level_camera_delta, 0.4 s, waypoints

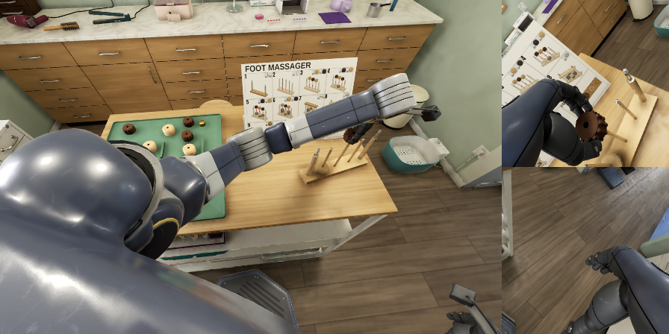R 408 557 -50, -19 98 -8, 91 21 35, 96, tips 15 -12 123, 21 106 124, 4 106 125, -13 107 122, -28 104 102. L 312 448 431, 0 100 0, -27 0 -96, 41, tips 16 -18 124, 24 -74 125, 6 -74 125, -11 -42 56, -22 -42 51. Base. Head 33 56. Camera 1496, 0 83 56, 100 0 0

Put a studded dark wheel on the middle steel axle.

R500500500 L502550495500500500486t501488498i499506499m500506498r500500500l500500500 B500500500 E500500
